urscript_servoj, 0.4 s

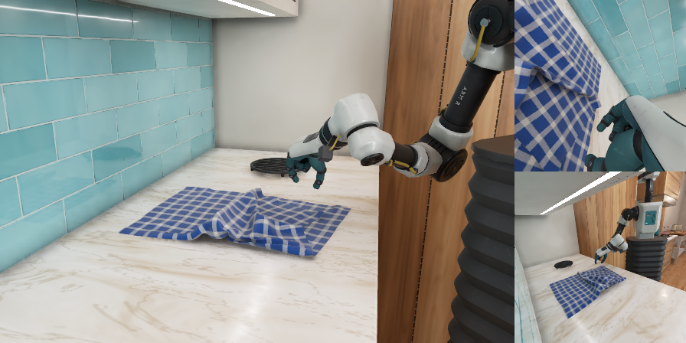R joints -13 24 124 -28 -109 49, 263 -444 85, -29 -31 -90, 50 -86 13, 22, tips 15 21 124, 15 73 126, 6 44 74, -10 41 66, -21 39 60. Torso joints 459. Camera 825 321 376, -47 -84 -27, -87 49 0
servoj([-0.2235, 0.4235, 2.1723, -0.4939, -1.8990, 0.8572])
rq_move(197)
set_thumb([0.015, 0.021, 0.124])
set_index([0.015, 0.073, 0.126])
set_middle([0.006, 0.044, 0.074])
set_ring([-0.010, 0.041, 0.066])
set_little([-0.021, 0.039, 0.060])
set_torso([0.459])

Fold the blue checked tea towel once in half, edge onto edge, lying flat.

servoj([-0.4276, 0.4916, 2.2561, -0.3690, -1.6831, 0.7957])
rq_move(171)
set_thumb([0.015, 0.014, 0.124])
set_index([0.015, 0.078, 0.126])
set_little([-0.021, 0.039, 0.059])
